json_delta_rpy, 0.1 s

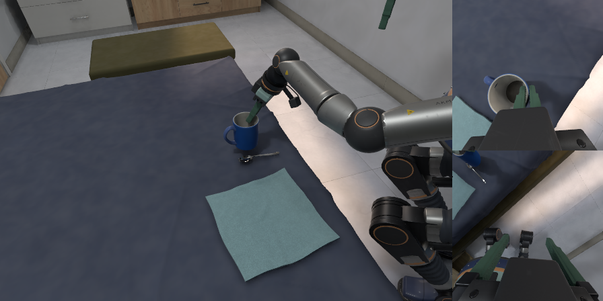R 359 -139 348, 1 0 -100, 0 -100 0, 80. L 639 131 100, 42 -2 -91, -7 -100 -1, 7. Camera 327 816 657, 38 -63 -68, -88 -48 -4

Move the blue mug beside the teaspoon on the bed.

{"left": {"position": {"x": 4.8, "y": 18.5, "z": -0.1}, "rotation": {"roll": 0.1, "pitch": -0.2, "yaw": 1.6}, "grip": 0.00}}
